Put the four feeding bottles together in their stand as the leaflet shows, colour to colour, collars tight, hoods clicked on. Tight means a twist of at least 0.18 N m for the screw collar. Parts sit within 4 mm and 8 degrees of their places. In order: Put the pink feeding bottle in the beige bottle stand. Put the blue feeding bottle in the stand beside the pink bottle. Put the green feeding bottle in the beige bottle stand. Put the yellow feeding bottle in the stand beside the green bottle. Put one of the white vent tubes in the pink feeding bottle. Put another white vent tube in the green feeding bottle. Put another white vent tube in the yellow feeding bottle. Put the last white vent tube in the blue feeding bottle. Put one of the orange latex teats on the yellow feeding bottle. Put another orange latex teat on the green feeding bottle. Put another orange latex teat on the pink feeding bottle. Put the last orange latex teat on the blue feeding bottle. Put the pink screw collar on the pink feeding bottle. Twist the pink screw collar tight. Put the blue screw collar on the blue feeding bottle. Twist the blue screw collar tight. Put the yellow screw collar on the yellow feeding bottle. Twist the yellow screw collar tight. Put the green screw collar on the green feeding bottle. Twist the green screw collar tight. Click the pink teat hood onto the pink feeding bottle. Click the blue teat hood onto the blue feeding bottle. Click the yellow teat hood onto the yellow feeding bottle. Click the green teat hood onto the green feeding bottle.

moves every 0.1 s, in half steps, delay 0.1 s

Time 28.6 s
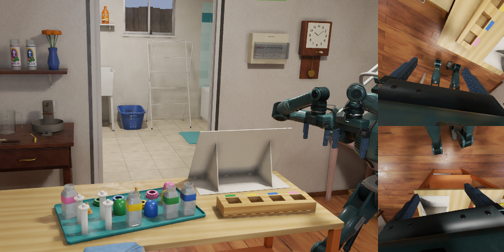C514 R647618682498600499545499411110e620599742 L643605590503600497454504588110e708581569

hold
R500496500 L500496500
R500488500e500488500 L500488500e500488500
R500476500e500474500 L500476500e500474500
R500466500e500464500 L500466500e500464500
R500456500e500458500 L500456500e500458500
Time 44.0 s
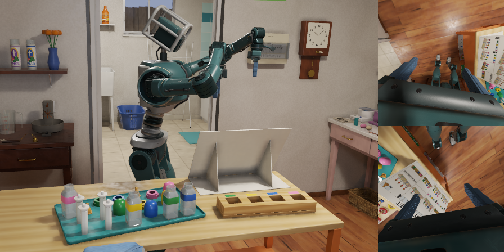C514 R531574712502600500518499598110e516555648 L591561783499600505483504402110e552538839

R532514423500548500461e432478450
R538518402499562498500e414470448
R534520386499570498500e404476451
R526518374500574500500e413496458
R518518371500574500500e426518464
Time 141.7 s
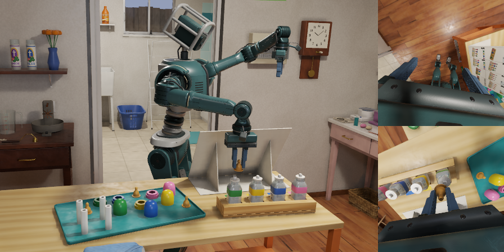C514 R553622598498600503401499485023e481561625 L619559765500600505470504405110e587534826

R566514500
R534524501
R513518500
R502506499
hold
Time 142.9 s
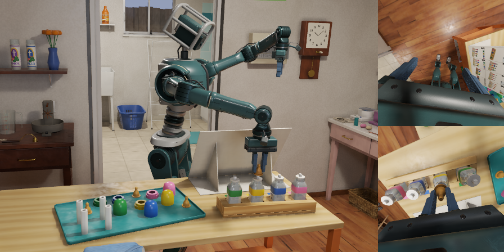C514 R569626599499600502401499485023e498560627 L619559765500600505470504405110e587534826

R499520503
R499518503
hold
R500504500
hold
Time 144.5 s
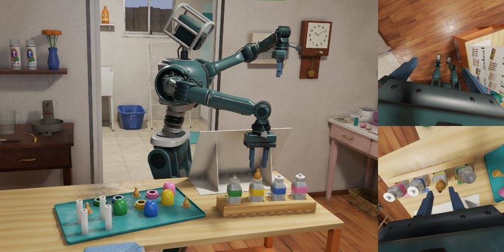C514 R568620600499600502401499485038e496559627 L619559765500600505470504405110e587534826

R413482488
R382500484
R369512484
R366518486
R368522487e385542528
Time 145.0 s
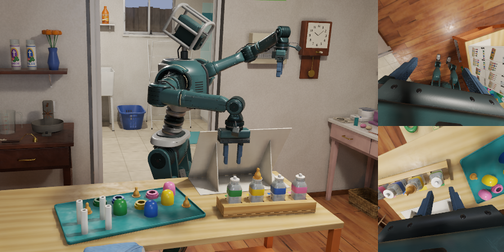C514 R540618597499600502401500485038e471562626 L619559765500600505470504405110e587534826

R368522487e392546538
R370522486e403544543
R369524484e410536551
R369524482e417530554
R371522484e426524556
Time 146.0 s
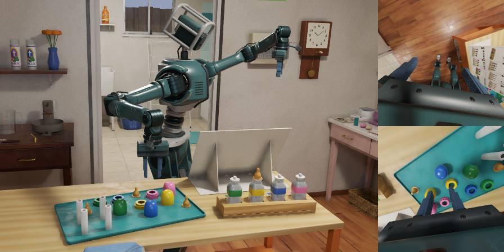C514 R466631589499600502401500485038e425579653 L619558765500600505470504405110e587534826

R369528489e471506538
R370528486e481504530
R373528483e491502516
R375530482e499502504
R388532484e504506494
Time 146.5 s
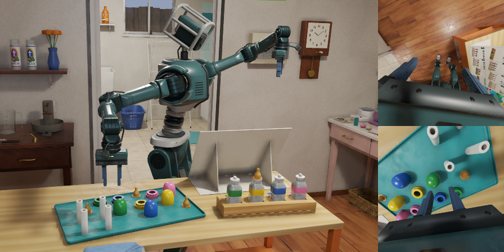C514 R430639585499600502401500485038e418580662 L619559765500600505470504405110e587534826

R406534486e510508486
R437532490e514510485
R466530493
R488518496
R497506499
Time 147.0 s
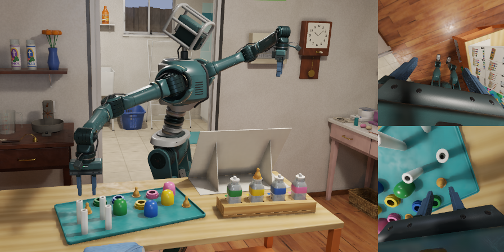C514 R411647583499600502401500485038e421582659 L619559765500600505470504405110e587534826

hold
hold
R501518502
R501540504
R501552504
R501554502
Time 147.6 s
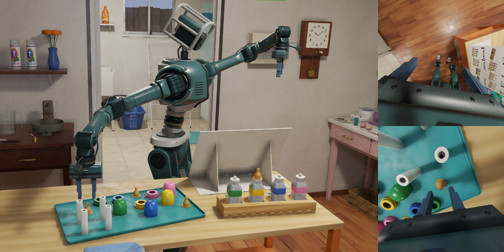C514 R411652583499600502401499485038e422584658 L619559765500600505470504405110e587534826

R498548501
R498536501
R500518500
hold
hold
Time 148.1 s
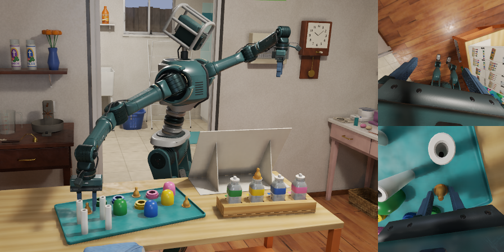C514 R411663584499600502401499485038e425589657 L619559765500600505470504405110e587534826

R498498501500500500478
hold
R500500500
hold
hold
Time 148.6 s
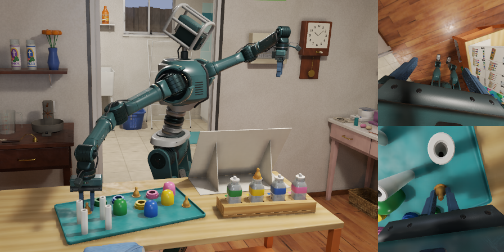C514 R411662584499600502401499485024e425589657 L619559765500600505470504405110e587534826

hold
R509478501
R520454503e477484519
R549436506e473480524
R577430509e476476523
R601438511e484478514
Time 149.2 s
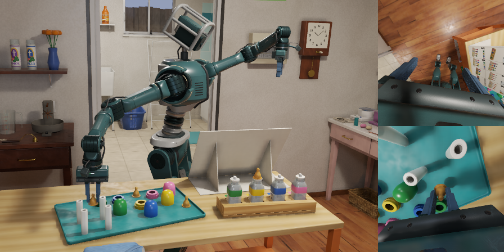C514 R419652585498600502401499485023e421586660 L619559765500600505470504405110e587535826

R615454515e493486505
R624464514e504492492
R627468513e512494481
R627470513e520496472
R627470513e525496464
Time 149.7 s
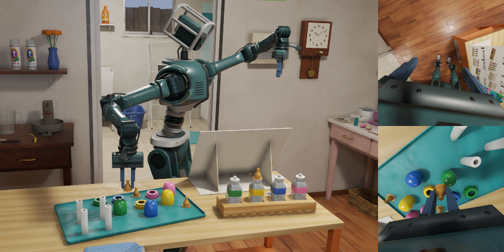C514 R451640588498600502401499485023e420582660 L619559765500600505470504405110e587534826

R627472511e532496457
R627474513e540494452
R625474511e548488449
R627474511e557482444
R627474511e563478444
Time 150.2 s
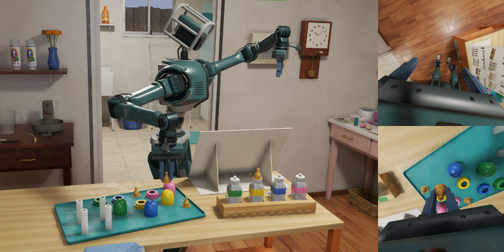C514 R486632591498600502401499485023e430580648 L619559765500600505470504405110e587534826

R627472511e569474444
R625470513
R624472516
R626476515499500498500
R624484514
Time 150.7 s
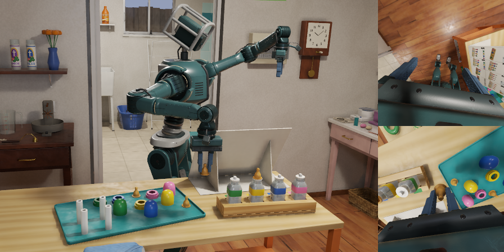C514 R521625594498600502401499485023e451571632 L619559765500600505470504405110e587535826

R611492510
R593498506e586462485
R563510505
R535518505
R511516502
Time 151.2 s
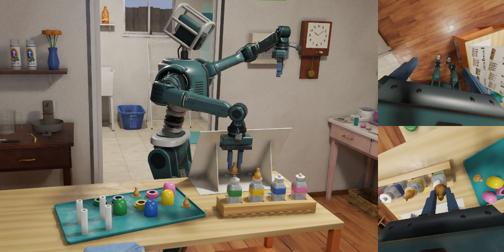C514 R546625597499600502401499485023e475560626 L619559765500600505470504405110e587534826

hold
R499500498
hold
hold
R500504500
R499508498
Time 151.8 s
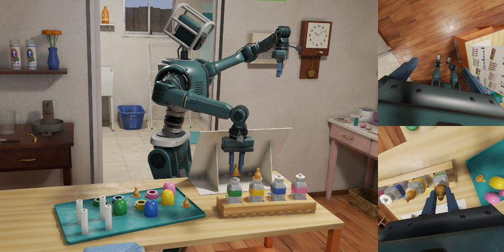C514 R547626597499600502401499485023e476560625 L619559765500600505470504405110e587534826

R497512499
R498518501
R499520503
R498518501
R498510501
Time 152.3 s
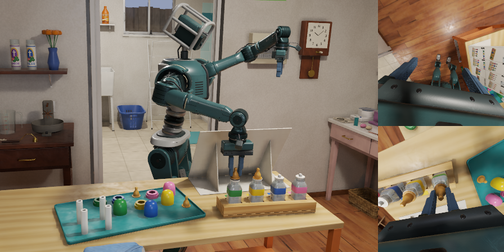C514 R547630597499600502401499485023e477561625 L619559765500600505470504405110e587534826

hold
hold
R500504500500500500515
hold
hold
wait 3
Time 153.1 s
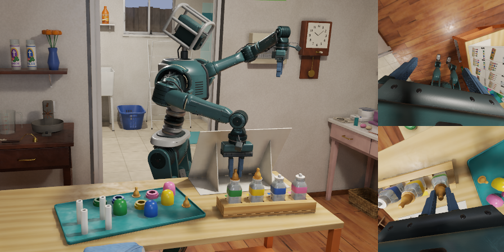C514 R547630597499600501401499485023e477561625 L619559765500600505470504405110e587534826

hold
R500498500
R500494500
R500474500
R500452500
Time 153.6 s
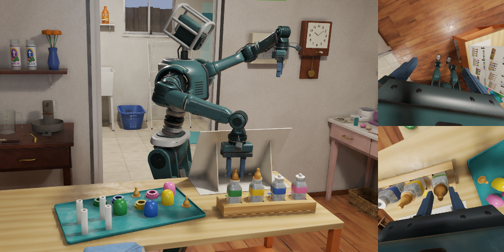C514 R547631597499600502401499485038e476561625 L619559765500600505470504405110e587534826

R500440500
R494438502500504500500
R470464506501516502500
R442496510501530502500
R422524508500546500500
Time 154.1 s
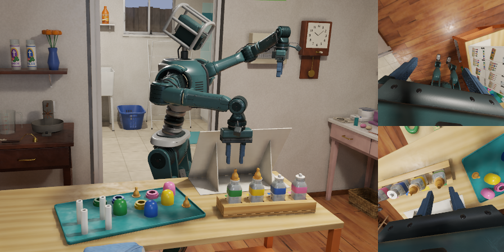C514 R544617597499600502400499491038e472561626 L619559765500600505470504405110e587534826

R414544509502560499500e418542520
R415552511502566499500e423546527
R419552511500566500500e428540530
R419558511500566500500e432536535
R417566512501564502500e435534538
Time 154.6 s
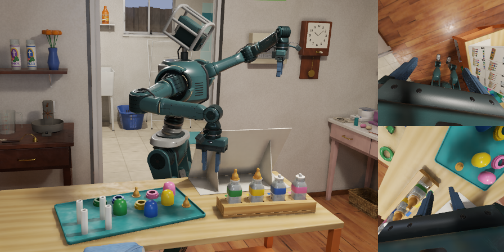C514 R520628600501600502410500544038e451571632 L619559765500600505470504405110e587535826

R427564511500552500500e445526536
R438562509500536500500e456520532
R457552504500522500500e473510520
R477540502500510500500e490506508
R489520500
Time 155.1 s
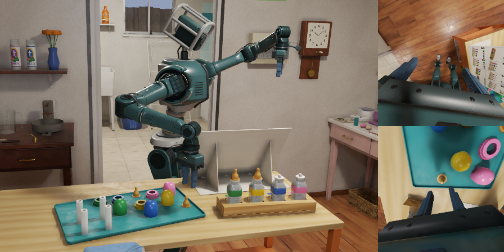C514 R501645603502600502437500578038e437578641 L619559765500600505470504405110e587535826

hold
R500500500
hold
R502504499
R502518499
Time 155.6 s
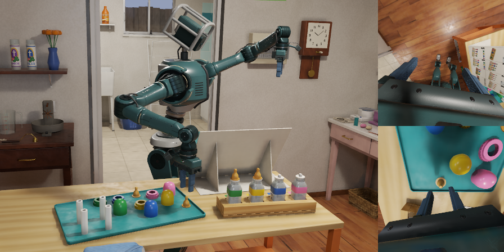C514 R499648603502600501438500578038e437578642 L619559765500600505470504405110e587535826

R500536500
R500550500e518484485
R502556499e526472478
R500548500e528472477
R499532503e520480485
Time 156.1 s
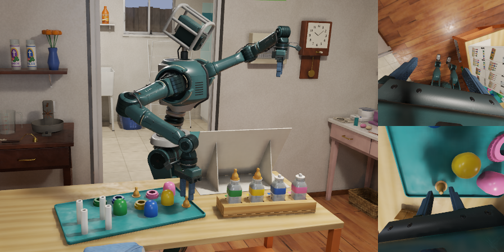C514 R500658603501600502438500578038e441575638 L619559765500600505470504405110e587534826

R501514502
R500504500
hold
R500500500500500500478
hold
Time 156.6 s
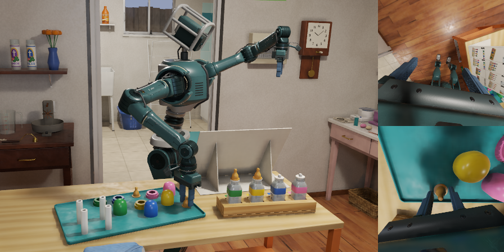C514 R500663603501600502438500578038e443572636 L619559765500600505470504405110e587535826

hold
hold
hold
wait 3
R500474500e489490506
R502444499e481488511
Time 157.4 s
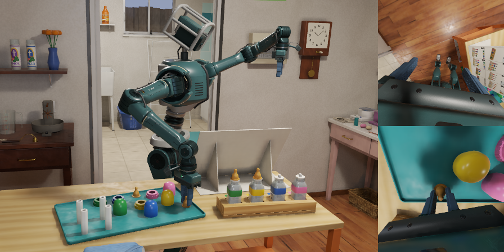C514 R500662603501600502438500578023e443572636 L619559765500600505470504405110e587535826

R520414502e487492507
R547398502e505498496
R580406510501498502500e537496479
R608422517501494502500e571486460
R626438520500494500500
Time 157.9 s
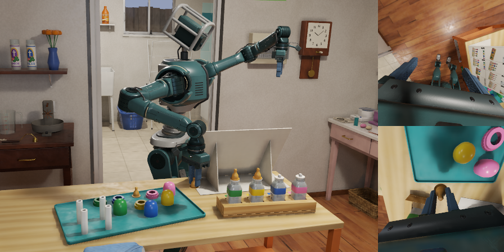C514 R509640604501600501437500578023e444570636 L619559765500600505470504405110e587534826

R629454523500494500500
R629462525500492500500
R629468525500492500500
R629472523500492500500e621468489
R628474521499490498500e623468499
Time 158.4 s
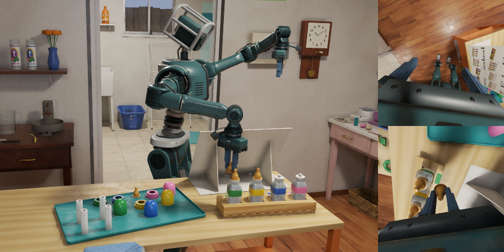C514 R545627610500600502432499573023e473564626 L619559765500600505470504405110e587535826

R631470522499490498500e625474511
R635470527499492498500e629482525
R635474527499492498500e630488537
R632482526499492498500e630496552
R620494522
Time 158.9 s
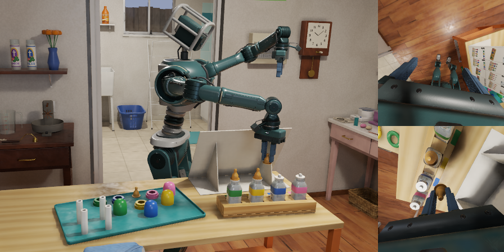C514 R582620616500600502426499567023e509557630 L619559765500600505470504405110e587535826

R601504516499496498500
R569516510
R537526504
R516518498
hold
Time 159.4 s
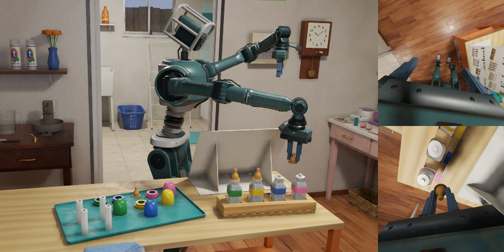C514 R605622620501600502424499565023e535561646 L619559765500600505470504405110e587535826

hold
R498500501
hold
hold
hold
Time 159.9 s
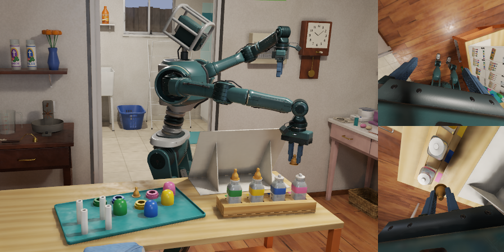C514 R606623620501600502424500565023e535562646 L619559765500600505470504405110e587535826

B506504494
B516512483
B527519472
B535525464
B539528459
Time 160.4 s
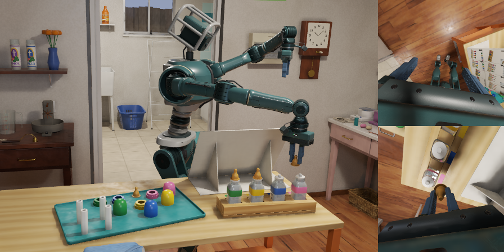C514 R607622616502600502428500570023e537562646 L628559760500600505464504407110e598535823

B539528459
B536525463
B528519471
B518512481
B507505492
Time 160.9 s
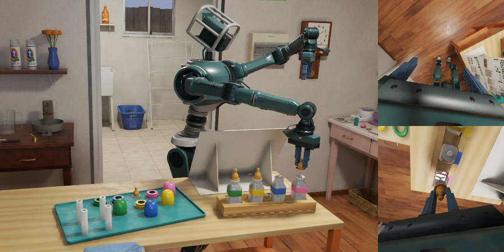C514 R609623607501600502438499579023e544562647 L650559747500600505452504412110e629535813

hold
hold
hold
hold
hold
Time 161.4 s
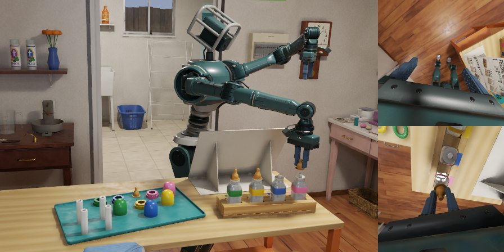C514 R608623607502600502439500579023e544562647 L650559746501600505452504413110e631535812

hold
hold
hold
R503514503
R506528506
R506530504
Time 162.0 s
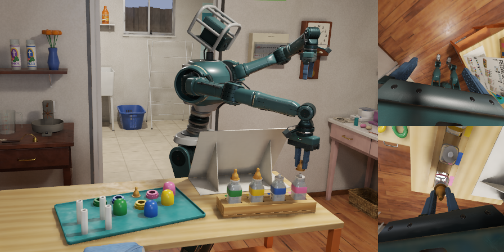C514 R608625608502600502439500579023e545563647 L650559746501600504452504413110e631535812

R503524501
R500518500
R500514500
R500510500
hold
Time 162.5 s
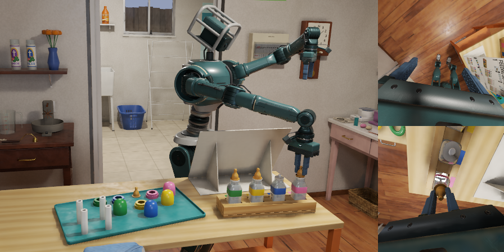C514 R609630608502600502439500579023e546566648 L650559746501600505452504413110e631535812

hold
hold
R500500500500500500515
hold
hold
hold
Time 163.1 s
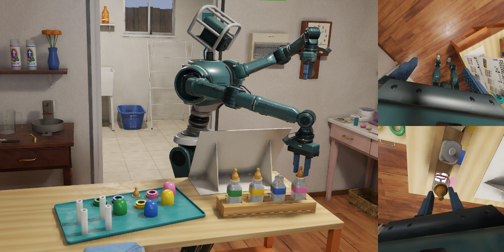C514 R609631608502600502439500579039e546566648 L650559746501600505452504413110e631535812

R500496500
R500476500
R498452501
R494440500
R485440501500498500500
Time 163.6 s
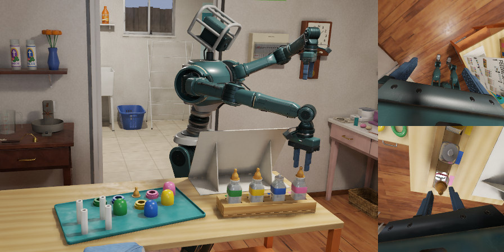C514 R609623608502600502439500579038e545563647 L650559746501600505451504413110e631535812

R457454504500494500500
R424472507500488500500
R395486509500482500500
R374494508501476502500
R364500510503470501500
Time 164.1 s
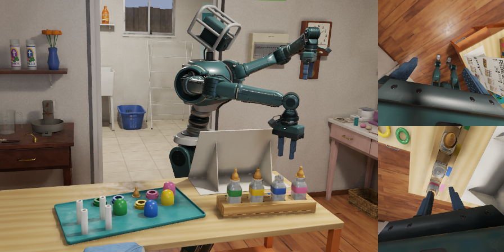C514 R590614610502600501430501572038e524556639 L650559746501600504451504413110e631535812

R362502512503466501500
R364504512501464502500
R364504512501462502500
R364504512501460502500
R364504512501460502500
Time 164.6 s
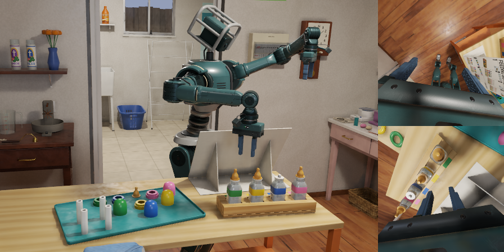C514 R554615613501600501411500545038e485560638 L650559746501600504451504413110e631535812

R364506510503458501500
R365506507503458501500e393548565
R364506510501458502500
R365506513500458500500
R362506512501460502500
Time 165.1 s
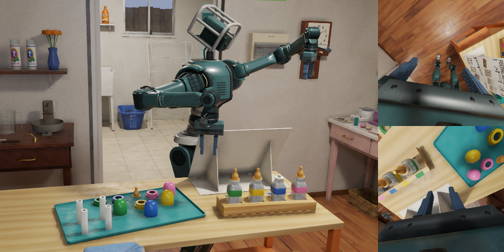C514 R518616616501600502400500507038e454572654 L650559746501600505452504413110e632534812

R365508509501460502500e429512586
R367508508501462502500e435484586
R365506507501464502500e444480588
R367516506500468500500e456494585
R369534508500470500500e466504580
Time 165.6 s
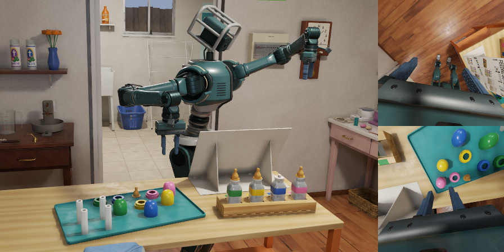C514 R481618619500600502404500471038e435574679 L650559746501600504451504413110e631535812

R381558510501476502500e477510567
R398578510499482503500e485516554
R424588507498486501500e494520536
R453588506500492500500e500516517
R478576503501496502500e500498500
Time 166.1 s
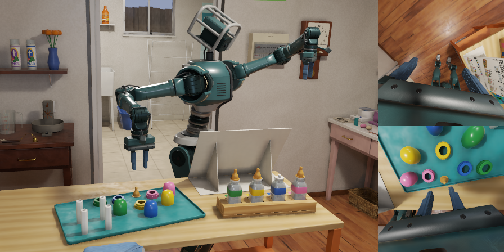C514 R454637622499600502411500454038e429578695 L650558746501600504451504413110e631535812

R492558501e499484490
R497530499e499486492
Re499494498
hold
R502500499
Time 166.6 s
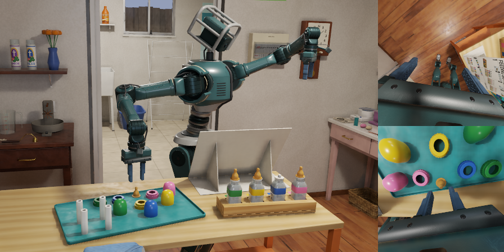C514 R452648623498600502412499453038e429576694 L650559746501600504452504413110e631535812

hold
R500514500e501494496
R500532500e502486489
R500546500e503480480
R498554501e505486477
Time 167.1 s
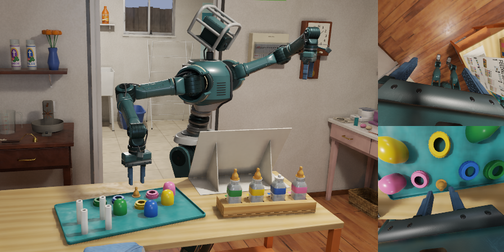C514 R452652623498600502412499453038e430575693 L650559746501600504451504413110e632534812

R498548501e505502483
R500536500
R500522500
R500508500
hold
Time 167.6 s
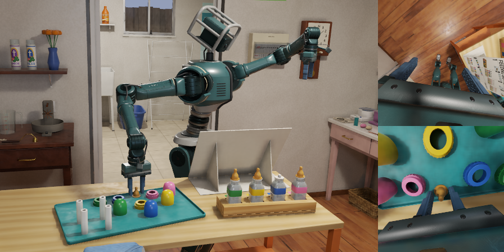C514 R452662623498600502412499453038e431575688 L650559746501600504451504413110e631535812

R500500500500500500478
R500500500
hold
hold
hold
